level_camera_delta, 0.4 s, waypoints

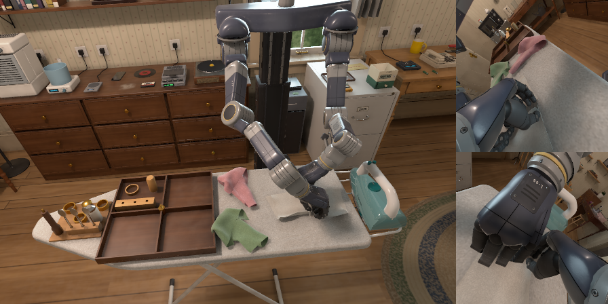R 247 755 591, 0 100 5, 100 0 8, 3, tips 16 42 121, 20 57 124, 4 63 124, -13 57 121, -27 60 109. L 237 755 679, 0 100 -4, 100 0 8, 19, tips 16 -31 123, 21 -66 125, 4 -65 125, -13 -61 122, -28 -63 109. Base. Camera 1649, -3 64 77, 100 5 0

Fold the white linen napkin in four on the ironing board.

R497503500504501502497t501509497i500494498m501493499r500500500l499499500 L502505492492500499503t500503501i501500500m500500500r500500500l500500500 B500500500
